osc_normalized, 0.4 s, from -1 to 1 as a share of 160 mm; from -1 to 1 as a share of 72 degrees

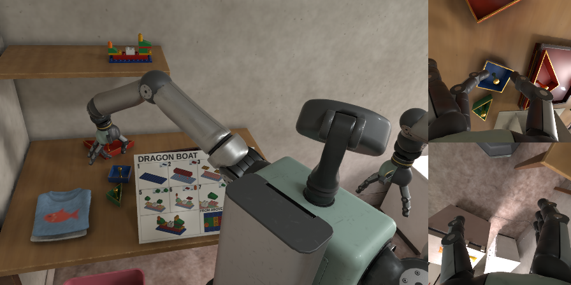R 484 -26 217, 0 0 -100, 0 100 0, 126, tips 0 -75 145, 23 74 147, 0 74 147, -23 74 147. L -19 841 96, 24 3 -97, 92 -33 22, 38, tips 0 29 145, 23 -103 129, 0 -27 147, -23 -102 129. Base. Camera -514 -231 929, 59 60 -55, 75 -66 8

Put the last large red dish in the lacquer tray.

[0.000, 0.000, 0.000, 0.000, 0.000, 0.000, -1.00, 0.000, 0.000, 0.000, 0.000, 0.000, 0.000, 0.000, 0.000, 0.000, 0.000, 0.000, 0.000, 0.083, 0.521, 0.048, 0.233, 0.008, -0.094, 0.40, 0.000, 0.000, 0.000, 0.000, 0.000, 0.000, 0.000, 0.000, 0.000, 0.000, 0.000, 0.000, 0.000, 0.000, 0.000]
